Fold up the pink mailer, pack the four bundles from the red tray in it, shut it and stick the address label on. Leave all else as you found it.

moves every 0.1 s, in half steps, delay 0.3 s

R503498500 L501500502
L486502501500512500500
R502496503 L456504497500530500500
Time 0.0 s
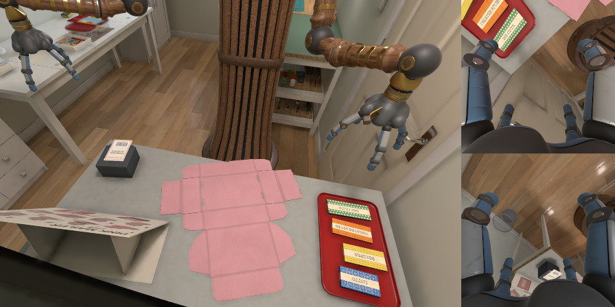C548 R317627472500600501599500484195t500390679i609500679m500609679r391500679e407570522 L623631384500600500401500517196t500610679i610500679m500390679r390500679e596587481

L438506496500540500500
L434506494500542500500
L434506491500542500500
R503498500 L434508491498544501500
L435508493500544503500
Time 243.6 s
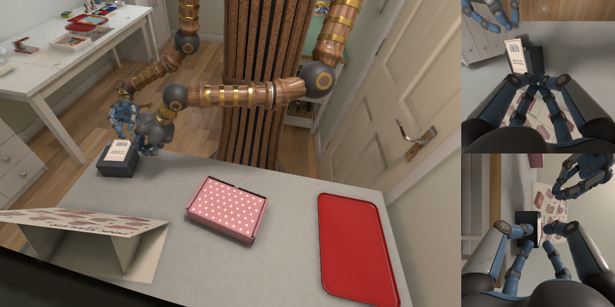C548 R397666425529510405432432473036t500472679i528500679m500528679r472500679e462599496 L424653392441581503566546559004t500512680i513500680m500488680r487500680e568584401

R502500471 L472532502t500485491i479500487m500522486r522500486
R501500477 L486526503t500475483i465500474m500537473r536500473
R502498479 L494520501t500468477i456500464m500545462r545500463
R502498479 L498516500m500544463
R503498487 L500516500
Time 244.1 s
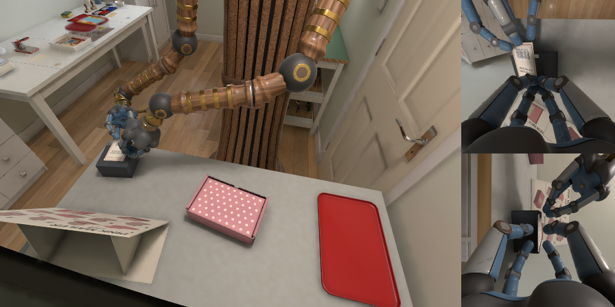C548 R397668416529509405432432473036t500472679i528500679m500528679r472500679e460599494 L412662394439579503564548560000t500509679i510500679m500491680r490500680e555580401

L500514498
hold
hold
hold
hold
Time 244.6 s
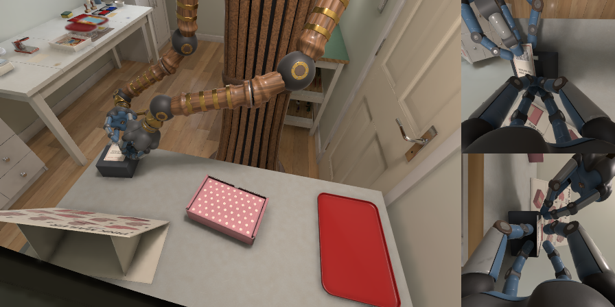C548 R397668413529510405432432473036t500472679i528500679m500528679r472500679e459599493 L412663394438579503564548560000t500507678i510499679m500491680r490499679e554579402

Rt500505500i495500500m500495500r504500500
hold
Rt500505500i495500500m500495500r505500500
Rt500505500i495500500m500494500r505500500
Rt500505500i495500500m500495500r505500500
Rt500505500i495500500m500494500r505500500
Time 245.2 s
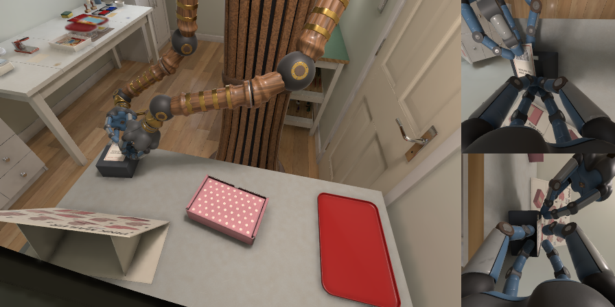C548 R397668413529510405432432473027t500477679i523500679m500523679r476500679e459599493 L412663394438579503564548560000t500507678i510499679m500491680r490499679e554579402

Rt500505500i495500500m500494500r505500500
Rt500505500i495500500m500494500r505500500
Rt500505500i494500500m500494500r505500500
Rt500505500i494500500m500493500r506500500
Rt500506500i494500500m500498499r506500500
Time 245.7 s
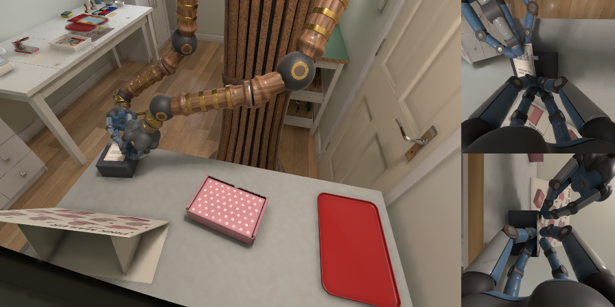C548 R397668413529510405432432473011t500485679i516500679m500515680r483500679e459599493 L412663394438579503564548560000t500507678i510499679m500491680r490499679e554579402

Rt500507499r506500499
Rt500503498i498500498r507500499
Rt500509495i488499493m500486494r510500494
Rt500520487i472499481m499471482r526500482
Rt500530479i460499469m499459469r538500468
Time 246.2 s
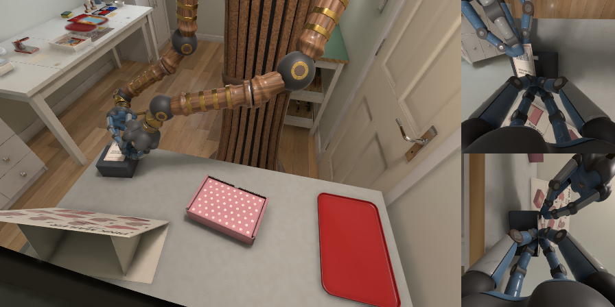C548 R397668414529510405432432473006t500488681i513501681m500514680r488500680e459599493 L412663394438579503564548560000t500507678i510499679m500491680r490499679e554579402

Rt500532477i457499465m499457465r541500465
R500494498
R498484498502500500500t500529479i462500469m499462469r537500469
R499474494504500499500i461501468m500462469r538500468e527508472
R499466488502500502500t500531477i460502467m500461468r540501466e532510446
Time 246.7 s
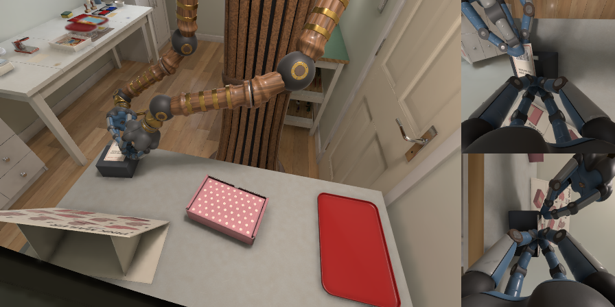C548 R397668413529510405432432473000t500490679i510499679m500510679r490500679e460599493 L412663394438579503564548560000t500507678i510499679m500491680r490499679e554579402

R499460484502500502500i460501466m501460466e530508420
R498458482e521504394 Lr543502464
R498446482500498500500 Lt500472479
R502444481500498500500
R506444480500498500500m504466471r545509463
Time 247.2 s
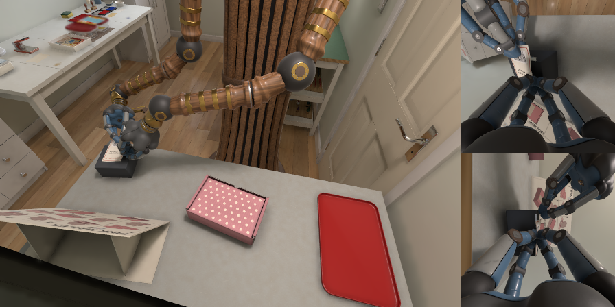C548 R396663410528515405432433469000t500489680i509499678m498506677r488495680e467601476 L411662392438578502563549560000t500506678i510498679m501490680r490498679e555579401

R507440476500498500500e516498468
R507434474502496498500e519498482
R507430474501496496500i473493476m515477479r551523461e518498486
R508430478499498496500e518498486 Lm499546462
R507432486497498496500t500527480i479488481m515484485r562527457
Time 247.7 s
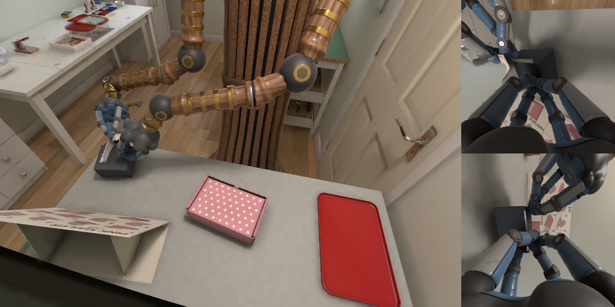C548 R395652406528523407433435464000t500491678i496509671m485492668r476474683e472600460 L412661391438578500563549560000t500505677i510498679m501489681r491497679e556580401

R506438501497498496500
R503454516m514487489r544526467
R505474513500498498500m514488491r536527473
R507498505t500520484m514487490r534527475
Rt500516488i481486484m514486490r532527477
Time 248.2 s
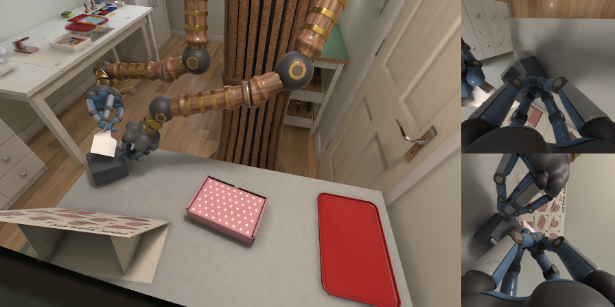C548 R394637405528525407432437462000t500499675i492513668m486487662r495473672e476599456 L411665394439579502564548560000t500507678i510499679m501490680r490498679e553579402

Rt500510494i488486492m515491495r525527485
Rt500509493 L506494501t500472479i458501465m499544463r543502465
Rt500510492m515491493 L527466494t500481485i468501475m499533474r532502475
Rt500510492m515490492 L552438487t500499495i490501491m499510490r509502491
Rt500511492i486486491m515488492r527527483 L571428477500502500500t500512501i507501499m500492498r492501499e579522487
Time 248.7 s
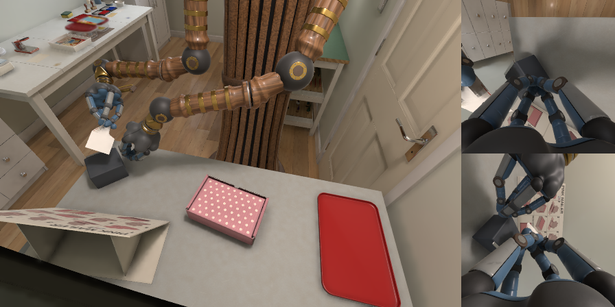C548 R395637405529525408432437462000t500502675i492514668m486486664r496474673e476599456 L412665394438579502564548560000t500507678i510499679m501490680r490498679e554579402

R507494494500498502500 L582440471500504500500t500511501i509500500m500490500r491501500e579522496
R519486465505484513500 L593462454500506498500m500491501r492500501e576534529
R531478434509468525500t500514490i485486491m514490496 L602480442501508496500e566540553
R538472420510462530500r527527484 L611494436501508496500
R540470420510462530500t500516488i481485487m514486491r530527480 L611500436501508496500
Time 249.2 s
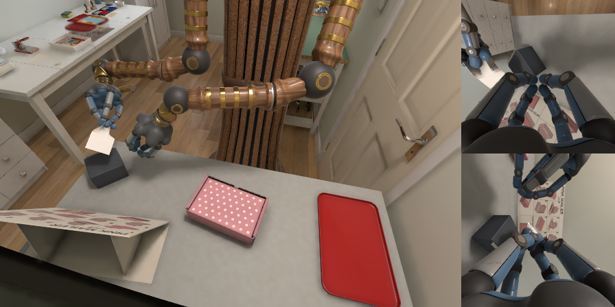C548 R397636402533527410437435457000t500502675i491515669m486486665r497473673e476599456 L431650386439579503565549558017t500519679i518500678m500482678r482500678e576588404

R535476435509470525500t500518486i478485483m515481485r533526476e471506557 L592502450501508496500
R527484455506478517500t500520484i475484479m515477480r536526472e463504575 L566502464
R522488467503484514500i475484478m515476479e451502588 L551500473500504498500
R519490472502486512500i475482480m516474479e439496589 L548498476500504498500
R520486467501486512500e433490571 L550498473500504498500
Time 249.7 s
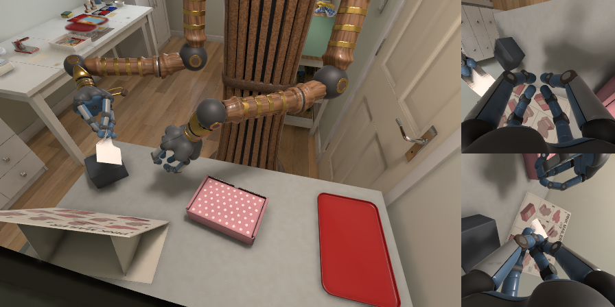C548 R407631383551545427470429436000t500505673i488518669m484488670r500475672e469600470 L456649371440580508570547554020t500520679i520500679m500480679r480500679e590594414

R535482454501480522500i478480483r532524475 L571500458499506496500
R556478443501474535500i480480484m516475478r531524476 L596502443501508496500
R569476447500476537500t500512489i481481485m516475478 L604500439501508496500e537496492
R567478461495484534500r530524477e517502503 L595498445502506498500e534494487
R565480470492488532500t500510492i483481488m517478482r528524480e509500525 L588498451502506498500e531492481
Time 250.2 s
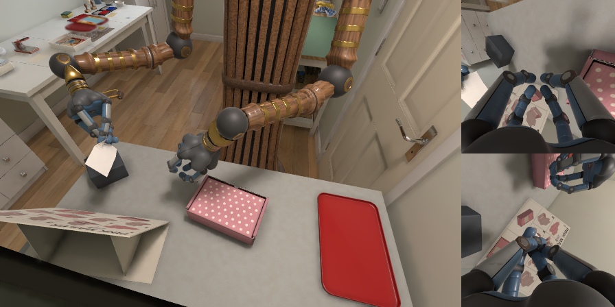C548 R416628372554558439498428430000t500511670i482519665m483486670r504476670e454598486 L473649361442581510573546551020t500520679i520500679m500480679r480500679e596595418

R566484482491488535500t500506495i489481493m517484488r522524486e485492554 L586500453501506496500
R571488487489490535500t500503498i493481497m518488492r518524490e477486566 L588502453499508496500
R577488486487490535500t500507494i487481491m518481486r524524483e478484562 L591500448499508496500
R588486481486488540500t500510492i483481487m518477482r528524479e478484552 L602496440501508496500
R598488479487488544500t500513488i479481482m518474477r532524474 L610492432501508496500
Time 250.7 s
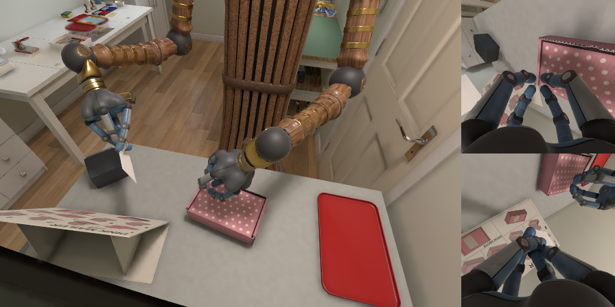C548 R434624364540570441531429436000t500511670i483519667m482487670r504476671e453597496 L498650347445582514577544546020t500520679i520500679m500480679r480500679e605594416

R604494480488490548500t500512489i480481483r531524475 L614496431501508496500
R603500484489492547500t500513490m518474478r532524476 L597498445502508498500
R593506493495496544500 L552498473
R584512499498498541500 L513498495
R578516500500500541500t500510491i484481488m518477482r528523480
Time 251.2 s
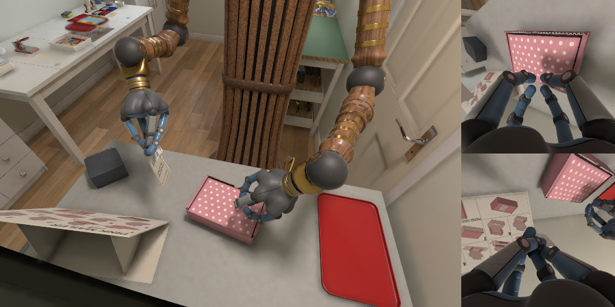C548 R459623358516575436564443449000t500512670i482519666m482486670r505476671e449594506 L526649330448583518581542541020t500520679i520500679m500480679r480500679e616588407

R578522502502502540500t500513489i481481484m518474478r531523476
R578526502504502540500
R578528502504502540500t500514490i480482484m518473477r533524476
R578528502505504542500
R578530502505504542500t500514489
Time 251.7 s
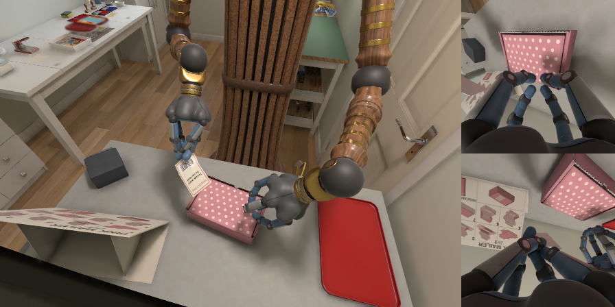C548 R480629358487576436581471449000t500512670i481518666m482486670r505476672e453596499 L528649329449584519582541540020t500520679i520500679m500480679r480500679e616588406

R578530500507504542500t500515488r534523474
R576532500506504540500
R574532501504504540500
R562526501503502534500t500512491i483482486m519477481r531523478
R533512503504502518500t500510493i486482490m520480485r528523482
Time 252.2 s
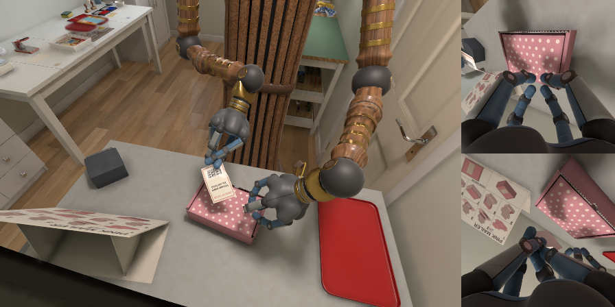C548 R500637358457568440584506446000t500512671i482518666m481486670r505477673e468600484 L528649329449584519582541540020t500520679i520500679m500480679r480500679e616588406

Rt500506496i492482495m519486491r523523487
R496500503t500502498i498482500m519492496r517524491
R495500503500500500500t500501500i500482502m519494498r516524493
Rt500501499r517524492
hold
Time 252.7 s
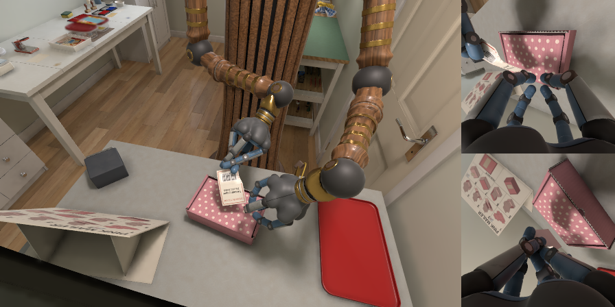C548 R508640358446561442581520445000t500511673i482518667m481487670r502476675e476601477 L528649329448584519582541540020t500520679i520500679m500480679r480500679e616588406

hold
hold
hold
R496498503
hold
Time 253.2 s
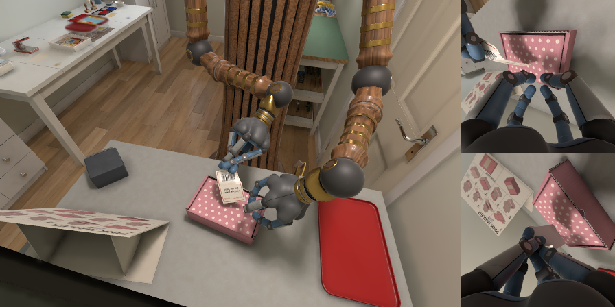C548 R508640358446561442581521445000t500509674i484517668m480488671r499476677e476601477 L528649329448584519582541540020t500520679i520500679m500480679r480500679e616588406

hold
hold
R503506495497512507500 L485502495507500496500
R506512489494524511500 L470506486517500494500
R509512484495530513500t500504497i496483498m520490495r522524488 L465508481521500494500
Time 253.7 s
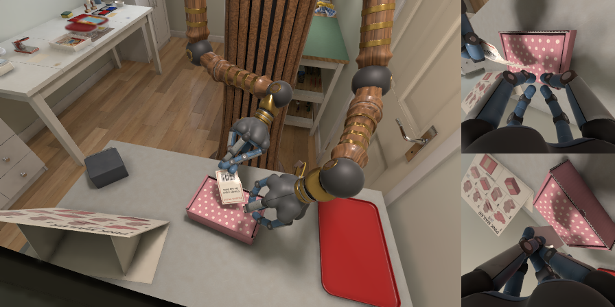C548 R508640358446561442581520445000t500509674i484517668m480488671r499476677e476601477 L528649329448584519582541540020t500520679i520500679m500480679r480500679e616588406

R507512486495530515500t500507495i492483495m520486492r527524485 L467508478521500494500
R508510488495530515500t500510493i488483492m520482488r530524481 L465506481519500494500
R506508491495530515500t500513490i485483488m519478484r534524476 L466502483518498496500
R506510491495530513500t500515488i481483485m520475480r539524472 L478500492510498498500
R506514491495528513500t500518485i477483480m520472476r539524469e575472439
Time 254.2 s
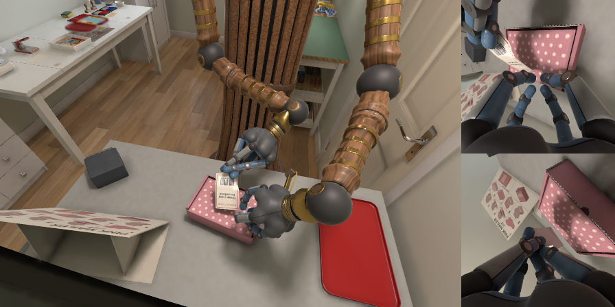C548 R509644355425549456561527425000t500510673i483517668m480487670r499476677e492599464 L520651324453581535584528547020t500520679i520500679m500480679r480500679e608578387

R507516494495526513500t500517486i479483482r538524470e573468440
R508516498496524511500r538524471e561468442
R502508500497514507500t500516487 L498498502500500500500
R498502500
Rt500514489i482483485m520476480r535524474
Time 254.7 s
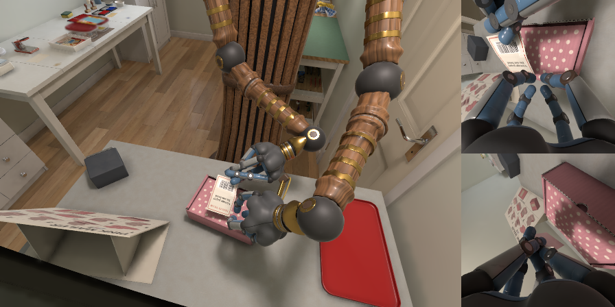C548 R510647353410536475536529411000t500512672i482517667m480486669r504476674e510592448 L517651323454580538584525549020t500520679i520500679m500480679r480500679e605575383

Rt500508494i489483493m520484489r527524483
R499498504500500498500t500503498i497483500m520492496r519524490
Rt500501499i500483501m520495498r516524492
R500504502496504493500
R499510506490510484500i498483500
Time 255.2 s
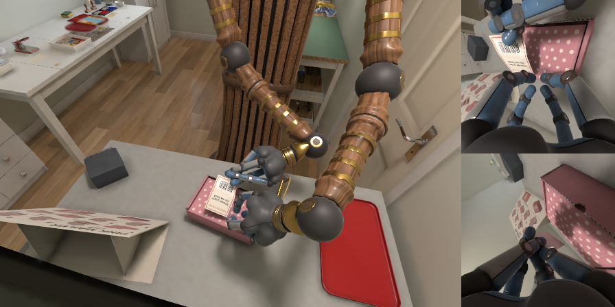C548 R510648353409535477534529410000t500511673i483517668m480487670r502476676e511591447 L517651323454580538584525548020t500520679i520500679m500480679r480500679e604575382

R500514508485514477500 L491498508500500498500
R499518513482514473500 L477500517499502496500
R499518513482514473500t500504498i496483498m520492496r520524490 L467502525497502496500
R497518513482514473500t500507496i492483495m520488493r524524487 L465502528497502496500
R498518511488512480500t500506496i493483496m520489494r523523487 L467504527e487498497
